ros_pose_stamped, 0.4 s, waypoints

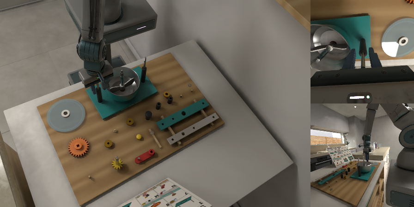R 406 -185 121, 0 0 -100, 6 -100 0, 32. Base. Camera 927 -333 954, -38 33 -87, 50 86 11
pose: {position: {x: 0.4063, y: -0.1847, z: 0.1209}, orientation: {x: 1.000, y: 0.029, z: 0.000, w: 0.001}}
gripper: {position: 0.0320}
base: {forward: 0.0000, left: 0.0000, turn_left: 0.000}

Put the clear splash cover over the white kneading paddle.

pose: {position: {x: 0.4065, y: -0.1857, z: 0.1870}, orientation: {x: 1.000, y: 0.029, z: 0.000, w: 0.001}}
